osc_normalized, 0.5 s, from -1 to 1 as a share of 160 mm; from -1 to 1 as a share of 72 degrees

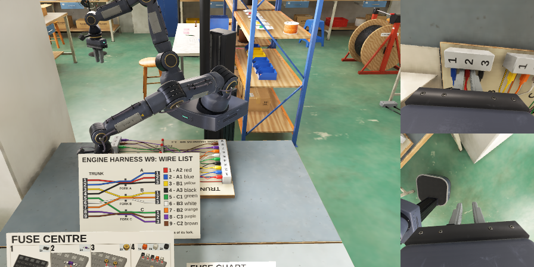R 303 -505 331, 0 0 -100, 26 -97 0, 23. L 672 120 51, -1 1 -100, -70 -71 0, 13. Base. Camera 1110 1080 878, -61 -60 -52, -70 71 0

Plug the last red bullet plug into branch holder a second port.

[0.000, 0.000, 0.000, 0.000, 0.000, 0.000, 0.57, -0.004, -0.003, 0.020, 0.000, 0.000, 0.000, 0.57, 0.000, 0.000, 0.000]
